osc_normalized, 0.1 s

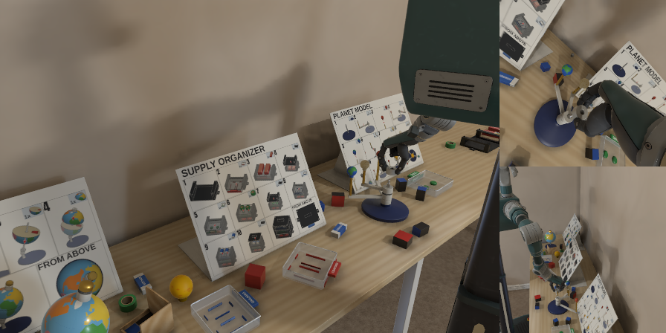R 214 -406 157, 1 0 -100, 97 -23 0, 24, tips 14 27 124, 24 65 125, 7 66 125, -10 43 55, -22 41 51. Base. Camera -50 750 709, 51 -74 -44, -83 -56 -2

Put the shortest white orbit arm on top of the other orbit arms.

[0.000, 0.000, 0.000, 0.000, 0.000, 0.000, 0.81, 0.000, 0.000, 0.000, 0.000, 0.000, 0.000, 0.000, 0.000, 0.000, 0.000, 0.000, 0.000, 0.000, 0.000, 0.000, 0.000, 0.000, 0.000]
